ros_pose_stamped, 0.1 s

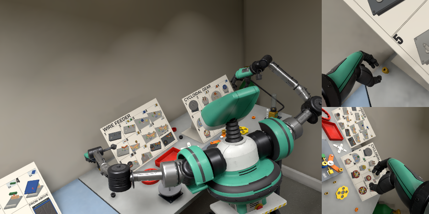R 486 -318 336, 31 -7 -95, 65 74 16, 32, tips 15 23 124, 24 70 125, 6 70 125, -10 40 66, -22 39 60. L 620 533 67, 21 1 -98, -98 -6 -21, 31, tips 15 -23 124, 23 -69 125, 6 -70 125, -10 -40 66, -21 -39 60. Base. Camera -912 659 1169, 83 -29 -48, -39 -91 -12
right_pose: {position: {x: 0.4860, y: -0.3179, z: 0.3365}, orientation: {x: 0.358, y: 0.919, z: 0.026, w: 0.161}}
right_gripper: {position: 0.0320}
right_thumb: {thumb_x: 0.0149, thumb_y: 0.0232, thumb_z: 0.1239}
right_index: {index_x: 0.0242, index_y: 0.0699, index_z: 0.1248}
right_middle: {middle_x: 0.0062, middle_y: 0.0704, middle_z: 0.1251}
right_ring: {ring_x: -0.0097, ring_y: 0.0401, ring_z: 0.0661}
right_little: {little_x: -0.0216, little_y: 0.0393, little_z: 0.0597}
left_pose: {position: {x: 0.6198, y: 0.5334, z: 0.0666}, orientation: {x: -0.725, y: 0.681, z: -0.071, w: 0.076}}
left_gripper: {position: 0.0313}
left_thumb: {thumb_x: 0.0150, thumb_y: -0.0235, thumb_z: 0.1245}
left_index: {index_x: 0.0233, index_y: -0.0694, index_z: 0.1254}
left_middle: {middle_x: 0.0062, middle_y: -0.0702, middle_z: 0.1249}
left_ring: {ring_x: -0.0098, ring_y: -0.0403, ring_z: 0.0658}
left_little: {little_x: -0.0212, little_y: -0.0391, little_z: 0.0596}
base: {forward: 0.0000, left: 0.0000, turn_left: 0.000}

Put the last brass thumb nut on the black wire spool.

right_gripper: {position: 0.0322}
right_thumb: {thumb_x: 0.0148, thumb_y: 0.0224, thumb_z: 0.1238}
right_middle: {middle_x: 0.0061, middle_y: 0.0703, middle_z: 0.1251}
right_ring: {ring_x: -0.0098, ring_y: 0.0404, ring_z: 0.0655}
right_little: {little_x: -0.0216, little_y: 0.0387, little_z: 0.0599}
left_pose: {position: {x: 0.6224, y: 0.5316, z: 0.0635}, orientation: {x: -0.729, y: 0.675, z: -0.077, w: 0.083}}
left_gripper: {position: 0.0315}
left_thumb: {thumb_x: 0.0149, thumb_y: -0.0235, thumb_z: 0.1243}
left_index: {index_x: 0.0235, index_y: -0.0691, index_z: 0.1252}
left_middle: {middle_x: 0.0063, middle_y: -0.0698, middle_z: 0.1248}
left_ring: {ring_x: -0.0096, ring_y: -0.0403, ring_z: 0.0658}
left_little: {little_x: -0.0207, little_y: -0.0391, little_z: 0.0596}
base: {forward: 0.0000, left: 0.0001, turn_left: 0.000}
